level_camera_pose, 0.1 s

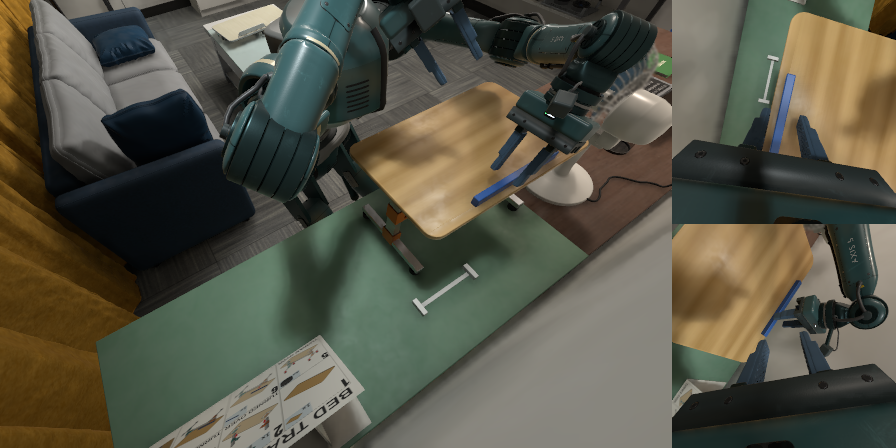R 169 250 446, 64 74 -19, 77 -64 8, 44. L 291 408 373, -34 91 -23, -54 1 84, 38. Base. Camera 697, -3 83 55, 100 4 0
R542562361564574481577436508044 L573602343466591477446501584038 B500500500

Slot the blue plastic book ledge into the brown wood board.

L571593349
